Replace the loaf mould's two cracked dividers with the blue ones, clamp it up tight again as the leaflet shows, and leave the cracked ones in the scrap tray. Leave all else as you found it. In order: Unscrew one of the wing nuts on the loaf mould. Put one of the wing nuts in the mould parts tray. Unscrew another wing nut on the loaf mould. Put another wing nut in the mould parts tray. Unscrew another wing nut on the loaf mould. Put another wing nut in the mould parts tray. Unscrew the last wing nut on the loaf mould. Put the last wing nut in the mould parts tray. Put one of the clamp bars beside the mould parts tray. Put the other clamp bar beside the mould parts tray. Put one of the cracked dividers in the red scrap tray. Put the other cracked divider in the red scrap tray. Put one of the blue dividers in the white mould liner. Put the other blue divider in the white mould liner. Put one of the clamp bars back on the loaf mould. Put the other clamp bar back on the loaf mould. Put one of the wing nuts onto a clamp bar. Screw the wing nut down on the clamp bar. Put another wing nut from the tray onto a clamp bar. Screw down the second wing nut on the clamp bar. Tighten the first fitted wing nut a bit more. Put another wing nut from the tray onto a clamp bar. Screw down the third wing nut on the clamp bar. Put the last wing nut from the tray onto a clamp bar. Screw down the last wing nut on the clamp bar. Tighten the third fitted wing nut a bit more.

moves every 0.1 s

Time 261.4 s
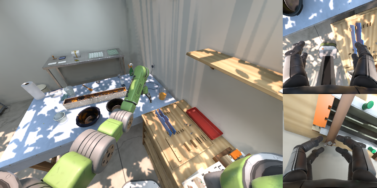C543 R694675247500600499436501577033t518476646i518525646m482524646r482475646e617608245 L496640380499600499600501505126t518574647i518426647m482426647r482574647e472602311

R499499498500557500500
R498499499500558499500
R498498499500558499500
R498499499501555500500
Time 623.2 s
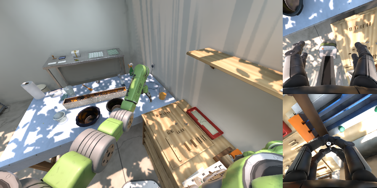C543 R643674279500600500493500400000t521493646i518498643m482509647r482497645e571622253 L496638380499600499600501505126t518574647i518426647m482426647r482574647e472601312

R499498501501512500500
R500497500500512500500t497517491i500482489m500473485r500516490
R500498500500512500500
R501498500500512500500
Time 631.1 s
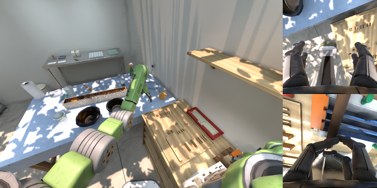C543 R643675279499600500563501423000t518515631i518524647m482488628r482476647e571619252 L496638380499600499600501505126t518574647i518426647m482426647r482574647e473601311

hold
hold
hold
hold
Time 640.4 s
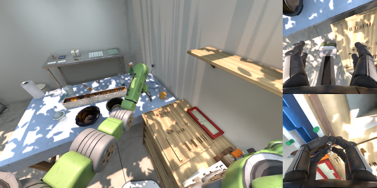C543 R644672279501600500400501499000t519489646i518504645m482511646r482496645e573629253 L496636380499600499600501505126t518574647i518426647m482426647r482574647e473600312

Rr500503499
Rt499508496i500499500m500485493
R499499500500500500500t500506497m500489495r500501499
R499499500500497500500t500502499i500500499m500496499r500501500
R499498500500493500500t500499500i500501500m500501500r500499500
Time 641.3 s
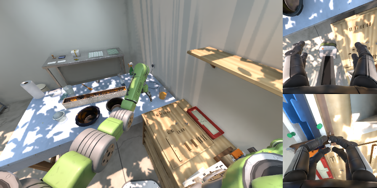C543 R644668279501600501402501482005t519486646i518507645m482514647r482493645e573627253 L496636380499600499600501505126t518574647i518426647m482426647r482574647e473600311

R505491501500491500500t500489500i500515501m500511500r500485501
R510495503500491500500t500490500i500516501r500484501
R515498506500488500500i500512501
R520498507500484500500r500493501
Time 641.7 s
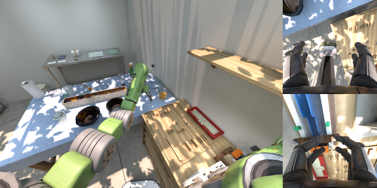C543 R649667281500600501406500466031t519476646i518522646m482524647r482478646e578624255 L497636380499600499600501505126t518574647i518426647m482426647r482574647e473600312

R522498509500482500500r500497500
R523498509500483499500
R523498509501483499500i500501500r500499500
R522498508501483499500
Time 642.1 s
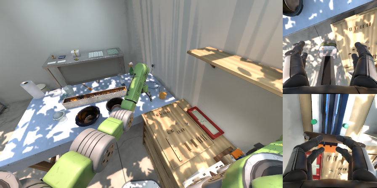C543 R659666286499600501417500444033t519475646i518524647m482524647r482476647e587620259 L496636380499600499600501505126t518574647i518426647m482426647r482574647e473600311

R522498508500483499500
R523499509500482499500
R524500510501482499500
R524502509501483499500
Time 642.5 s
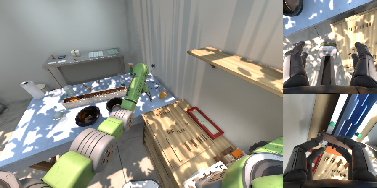C543 R669667290499600501435500424033t519475646i518524647m482524647r482476647e596615262 L496636380499600500600501505126t518574647i518426647m482426647r482574647e473600311

R519503507501486499500
R514504505501490499500
R506503502500495499500
R501500500
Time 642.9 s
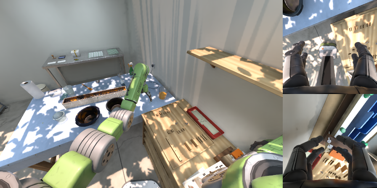C543 R674669292499600500444500417033t519475646i518524647m482524647r482476647e602611265 L496636380499600499600501505126t518574647i518426647m482426647r482574647e472600311

hold
R499498498501500499500
R499499498
hold
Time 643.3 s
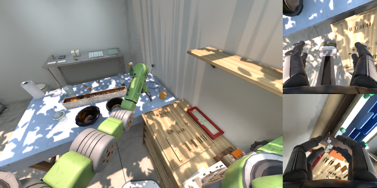C543 R674668292500600501445501417033t519475646i518524647m482524647r482476647e602612264 L496636380499600499600501505126t518574647i518426647m482426647r482574647e473600311

R499500499
R498503500
R498507501
R498509500
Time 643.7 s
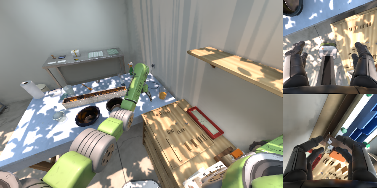C543 R674671293500600501445501417033t519475646i518524647m482524647r482476647e602613265 L496636380499600499600501505126t518574647i518426647m482426647r482574647e472600311

R499507500
hold
hold
hold
Rt500504500i500495500m500495500r500505500
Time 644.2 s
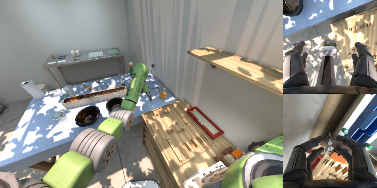C543 R674672293500600501444501417033t519475646i518524647m482524647r482476647e602613265 L496636380499600499600501505126t518574647i518426647m482426647r482574647e472600311

hold
Rt500504500i500495500m500495500r500505500
Rt500504500i500495500m500494500r500505500
Rt500504500i500495500m500495500r500505500
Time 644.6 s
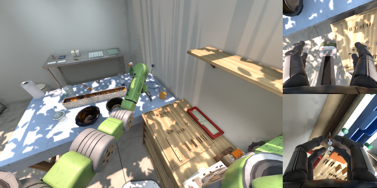C543 R674672293500600501444501417023t519480646i518519647m482519647r482481647e602613265 L496636380499600499600501505126t518574647i518426647m482426647r482574647e472600311

Rt500504500i500495500m500495500r500505500
Rt500504500i500495500m500494500r500505500
Rt500504501i500495500m500494500r500505500
Rt500504501i500495500r500505500
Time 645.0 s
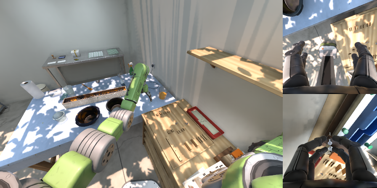C543 R674672293500600501444501417012t519485646i518513647m482512647r482487647e602613265 L496636380499600499600501505126t518574647i518426647m482426647r482574647e472600311

Rt500504500
Rt500503499i500496499m500496499r500504499
Rt500506497i500491496m500491496r500509496
R499499499500505500500t500502500i500499500m500501500r500500499
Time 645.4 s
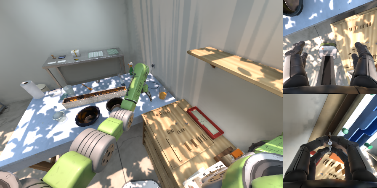C543 R674672293500600501444501417003t519490646i518508646m482508646r482492646e602613265 L496636380499600499600501505126t518574647i518426647m482426647r482574647e472600311

R499499499500513500500i500502501r500498501
R499498499500518500500t499500500i500499500m500497499r500501500
R499499499500520500500t500504498i500493497m500489496r500507498
R499499499500521500500t500505497i500491496m500487495r500509496
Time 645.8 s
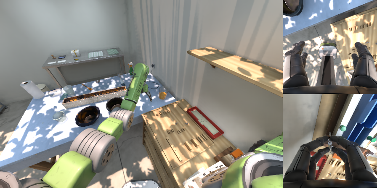C543 R674672293500600501427501431002t518489646i518507645m482510647r482493646e602614265 L496636380499600499600501505126t518574647i518426647m482426647r482574647e472600311

R499499499500522500500i500494497m500489495r500506497
R499498499500522499500t500506498m500490496
R499498498500521499500t500507497i500495498m500488495r500505498
R499498498500521500500t500508496i500493497m500486494r500506497
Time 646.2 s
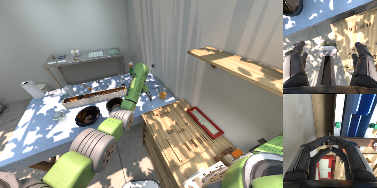C543 R674672293501600501410501457000t519489646i518505644m482509646r482496644e601616265 L496636380499600499600501505126t518574647i518426647m482426647r482574647e472600311

R499498498500521500500
R499498498500521500500i500494498r500506498
R499498498500521500500
R499497498500521500500
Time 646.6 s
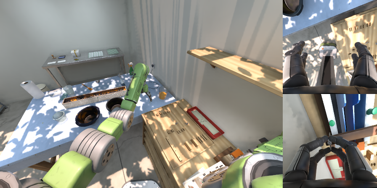C543 R674673292501600500401501486000t519489646i518504645m482509646r482496645e602616265 L496636380499600499600501505126t518574647i518426647m482426647r482574647e472600311

R499498498500521500500
R499498498500521500500
R498498498500521500500
R498498498500517500500
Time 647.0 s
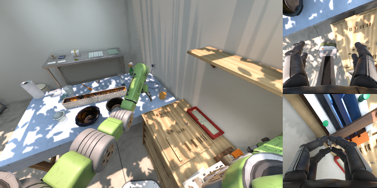C543 R674672292501600500401501516000t519489646i518504645m482509647r482497644e602617265 L496636380499600499600501505126t518574647i518426647m482426647r482574647e472600311

hold
hold
Rt500510496i500496498m500486493r500503498
hold
R498498497500504500500
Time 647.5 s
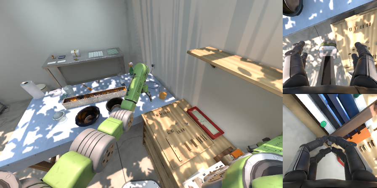C543 R674673292501600500403501524000t519488646i518503645m482509646r482497644e602617265 L496636380499600499600501505126t518574647i518426647m482426647r482574647e472600311

R498498497500510500500
R498498497500515500500
R498498497500517500500
R498498497501513500500
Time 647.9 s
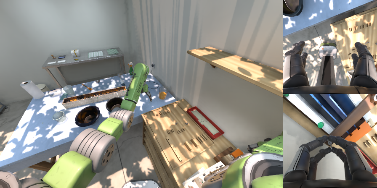C543 R674673292501600500409501541000t519488646i518503644m482508646r482498644e602618265 L496636380499600499600501505126t518574647i518426647m482426647r482574647e472600311

R497498497501507500500i500497498r500506497
hold
hold
R498498498
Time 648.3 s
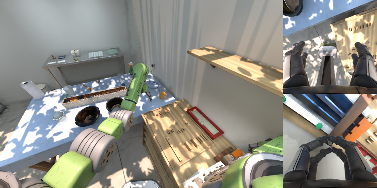C543 R674673292501600500412501547000t519488646i518503644m482508646r482499643e601618264 L496636380499600499600501505126t518574647i518426647m482426647r482574647e472600311

hold
hold
hold
R497498498500492500500t500509496i500498499m500488494r500503498
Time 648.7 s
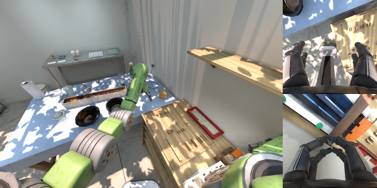C543 R675673292501600500411501546000t519488646i518504644m482508646r482499643e602618265 L496636380499600499600501505126t518574647i518426647m482426647r482574647e472600311

R496498498500484500500t500504499i500499500m500495498r500501500
R496497497500481500500t500499500i500500499m500501500r500499500
R497497497500480500500t500498500i500501500m500502500
R497497497500481500500t500497500i500501499m500502500r500500499
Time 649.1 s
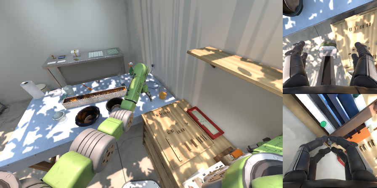C543 R674672292501600500402501521004t519487646i518507645m482510647r482495644e602617264 L496636380499600499600501505126t518574647i518426647m482426647r482574647e472600311

R498497497500483500500t500497500i500501499m500502500r500500499
R498498498500489500500t500496500i500502499m500503500r500500498
Rt500499500m500503500
hold
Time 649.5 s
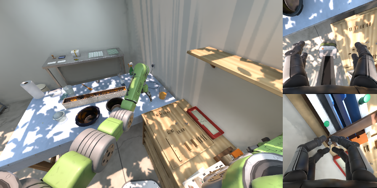C543 R674672292501600500400501509009t519484646i518510644m482513646r482492644e602617265 L496636380499600499600501505126t518574647i518426647m482426647r482574647e472600311

Rr500503498
R498499499i500499500
Rr500504498
hold
R497499499r500505498
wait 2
Rt499502500i500502502m500498500r500496502
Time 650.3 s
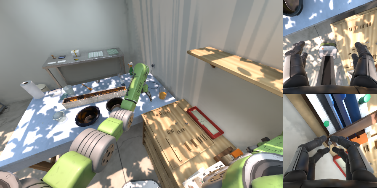C543 R674672292501600500400501509008t519485646i518509645m482513646r482492644e601617265 L496636380499600499600501505126t518574647i518426647m482426647r482574647e472600311

Rt499504500i500501502m500496500r500495503
R498499500r500495502
Rt500499500m500499500r500498501
Rt500503499i500494498m500494498r500506498
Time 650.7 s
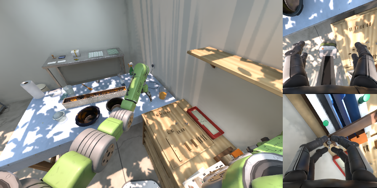C543 R674672293501600500400501509007t518487646i518510646m482510646r482487646e602617265 L496636380499600499600501505126t518574647i518426647m482426647r482574647e473600311

Rt500501500i500499500m500499500r500501500
Rt500501500i500498500m500498500
Rt500503499i500495498m500495498r500504499
Rt500507497i500489495m500489495r500510496
Rt500508497i500488494m500488495r500512495
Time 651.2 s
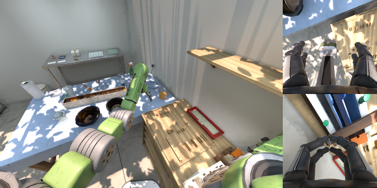C543 R674672293501600500400501509000t518491645i518506645m482505645r482491645e602617265 L496636380499600499600501505126t518574647i518426647m482426647r482574647e472600311

Ri500489495m500490496
R499498498500506500500m500491496
R499498498500513500500r500509496
R499498498500517500500
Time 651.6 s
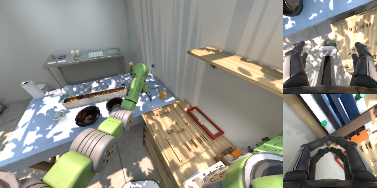C543 R674672293501600500402501520000t518490646i518505645m482506645r482493645e602617265 L496636380499600499600501505126t518574647i518426647m482426647r482574647e472600311

R499498498500517500500i500491496r500507497
R499498498500517500500
R499498498500517499500i500493497m500489495r500505498
R498499498500517499500
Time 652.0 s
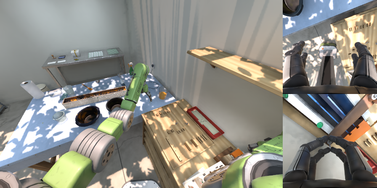C543 R674672293501600500410501543000t518489646i518504645m482507646r482494644e602618265 L496636380499600499600501505126t518574647i518426647m482426647r482574647e472600311

R498499497500517500500
R498499497501517500500
R498499498500517500500i500495498m500489495r500503499
R497499498500511500500
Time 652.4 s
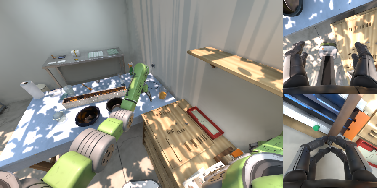C543 R674672292501600500421501561000t518489646i518504645m482507646r482495644e602618265 L496636380499600499600501505126t518574647i518426647m482426647r482574647e472600311

Rr500501499
Ri500496498
Rm500490495r500501499
R497499497500501500500
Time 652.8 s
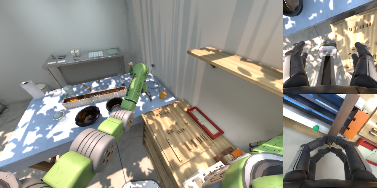C543 R674672292501600500423501564000t518489646i518504645m482507646r482494644e602619265 L496636380499600499600501505126t518574647i518426647m482426647r482574647e472600311

R497499497500505500500i500495498m500488494r500503499
R497499497500510501500t501509495
R497499496500512501500m500487494
R497499496500513500500t500510495
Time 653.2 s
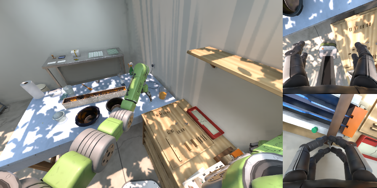C543 R674672292501600499432501573000t518488646i518504645m482507646r482494644e602619265 L496636380499600499600501505126t518574647i518426647m482426647r482574647e472600311

R497499496500515500500t500510496r500502500
R497499496500515500500
R497499496500510500500
R496499496500505500500
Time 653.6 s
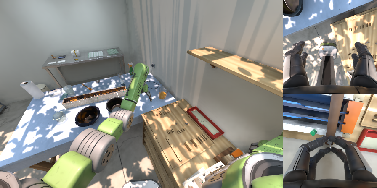C543 R674672292501600499444501583000t518488646i518504645m482508646r482495644e602619264 L496636380499600499600501505126t518574647i518426647m482426647r482574647e472600311

hold
hold
R498498498500500500500
Ri500496498m500486493r500500499
hold
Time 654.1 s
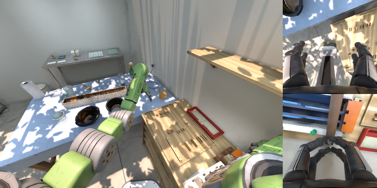C543 R674672292502600499445501583000t518488646i518504645m482508646r482495644e602619265 L496636380499600499600501505126t518574647i518426647m482426647r482574647e472600311

hold
R497499497500494501500t500509496m500488494
R496498496500488501500t500504498i500498499m500495498
R496496496500486500500t500499500i500501500m500501500
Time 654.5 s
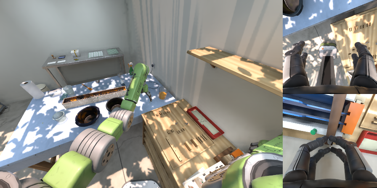C543 R674672292501600499438501578000t518489646i518505645m482507646r482494644e602619265 L496636380499600499600501505126t518574647i518426647m482426647r482574647e472600311

R497493496500489500500t500498500m500502500r500499500
R497487496500494500500t500497500i500501499m500502500r500499500
R498483498t500497500i500501499m500502500r500499500
R496483499t500494500i500508500m500507500r500494500
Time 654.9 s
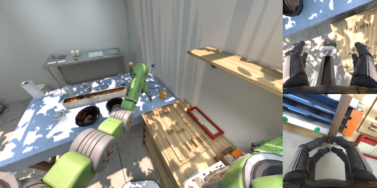C543 R674668292501600500431501572004t518486646i518506645m482510646r482492644e602618265 L496636380499600500600501505126t518574647i518426647m482426647r482574647e473600312

R494485500t500491501i500515502m500512501r500488502
R495491500t500493501r500488502
Rr500491502
R498499499i500504500m500503500r500495501
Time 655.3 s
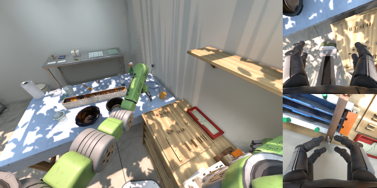C543 R673664292501600499430501572026t518478647i518520647m482521647r482481646e601617265 L496636380499600499600501505126t518574647i518426647m482426647r482574647e472600311

Ri500502500
R497499499t500503500i500497500m500496500r500502500
R489497504500501500500t500506500i500495500m500495500r500505500
R479496510500503500500m500495500
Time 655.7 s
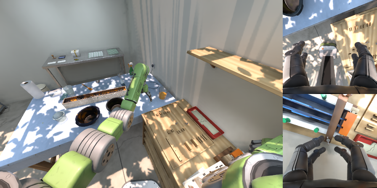C543 R671664293501600500431501572022t518480647i518519647m482519647r482481646e600617265 L496636380499600499600501505126t518574647i518426647m482426647r482574647e472600312

R468496517500506500500t500502499i500498499m500498499r500501499
R459497521500508500500t500505498i500493498m500492498r500507498
R455497524500508500500t500502500i500498500m500498500r500502500
R455498525500508501500t500502499i500497499m500497499r500503499
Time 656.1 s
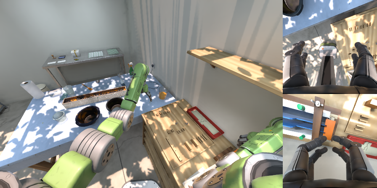C543 R656663301502600499438502579012t518486646i518513645m482513646r482486645e590622267 L496636380499600499600501505126t518574647i518426647m482426647r482574647e472600311

R456500527500507501500t500505499i500493498m500493498r500506498e475501506
R457502528500505501500t500499501i500501501m500502501r500499501
R457503528500504501500m500503501e476498505
R457505528501504501500i500505502 Le501503501
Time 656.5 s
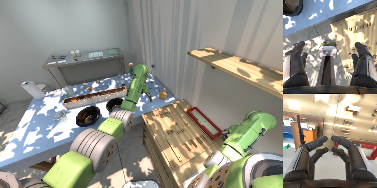C543 R641665312502600499444502583008t518487646i518511645m482511646r482488645e579625269 L496638380499600499600501505126t518574647i518426647m482426647r482574647e473601311

R457506529501504501500e480504506
R458508529500503501500
R460507530500503500500
R460512529500504500500
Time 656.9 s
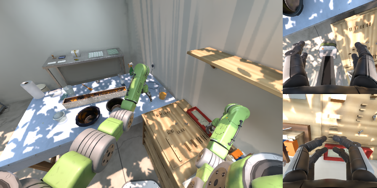C543 R621668326501600499449502586014t518485647i518515647m482515646r482485647e571627271 L496637380499600499600501505126t518574647i518426647m482426647r482574647e473601311

R462511529501504501500
R463511530501503501500
R463511531501503500500
R462512532501503500500
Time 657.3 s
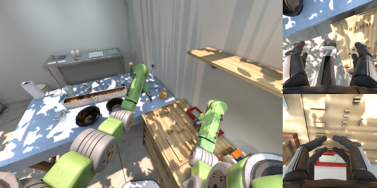C543 R606673339501600499454502589014t518485647i518515647m482515646r482485647e566630276 L497637380499600499600501505126t518574647i518426647m482426647r482574647e473601311

R461514533501503500500
R462516534
R464519534501502500500
R467522532501502501500
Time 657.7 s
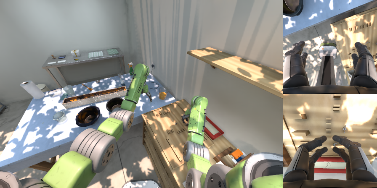C543 R590680353501600499457502590014t518485647i518515647m482515646r482485647e562632284 L497637380499600500600501505126t518574647i518426647m482426647r482574647e473601311

R472526528501502501500
R478529522501502500500
R485528515
R491524508
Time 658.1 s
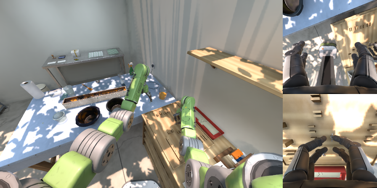C543 R581692363501600498460502591014t518485647i518515647m482515646r482485647e559633290 L497637380499600499600501505126t518574647i518426647m482426647r482574647e473601311

R496514502
hold
hold
hold
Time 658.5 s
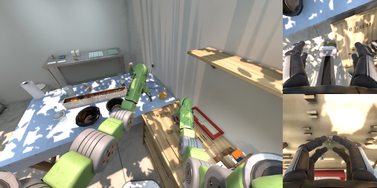C543 R580696364501600499460501591014t518485647i518515647m482515646r482485647e558633290 L497637380499600499600501505126t518574647i518426647m482426647r482574647e473601311

R500499499
hold
R500501499500501500500
R500503499500502500500
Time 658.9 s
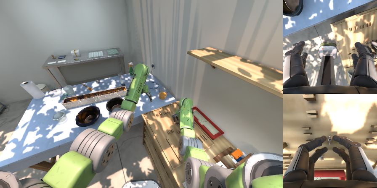C543 R580697364501600499460501592014t518485647i518515647m482515646r482485647e559633290 L497637380499600499600501505126t518574647i518426647m482426647r482574647e473601311

R501505499500503500500
R502505499501504500500
R502507499
R500508499500501500500
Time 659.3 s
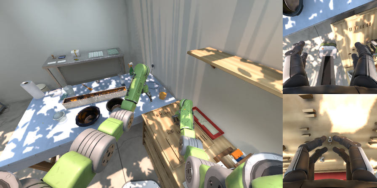C543 R581700365500600499464501593014t518485647i518515647m482515646r482485647e559634290 L497637380499600499600501505126t518574647i518426647m482426647r482574647e473601311

R499508499
R499508499
R499506499
R499504499
